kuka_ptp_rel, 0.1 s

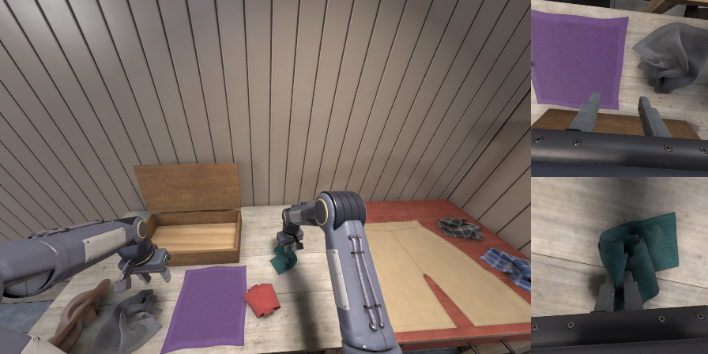R joints -13 59 -15 81 -10 43 -5, 553 -152 45, 0 1 -100, -29 96 1, 10. L joints -34 13 -51 115 -11 52 -9, 368 309 221, 0 -1 -100, 0 100 -1, 51. Torso joints 563. Base. Camera 62 -7 796, 83 -6 -56, -8 -100 0

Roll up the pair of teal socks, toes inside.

R: PTP_REL {A1 -3.56, A2 0.52, A3 -2.39, A4 0.89, A5 -1.95, A6 -0.20, A7 2.51}
R: GRIP(5.5)
